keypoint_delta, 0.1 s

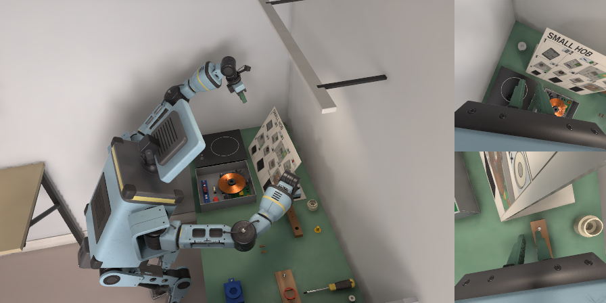R 161 1388 1107, -4 97 23, 99 0 16, 21. L -6 1102 1542, 28 96 9, 35 -1 -93, 22. Base. Camera 1454, -5 68 73, 100 8 0

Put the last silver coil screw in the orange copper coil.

R514516512502500501502500500 L500500500
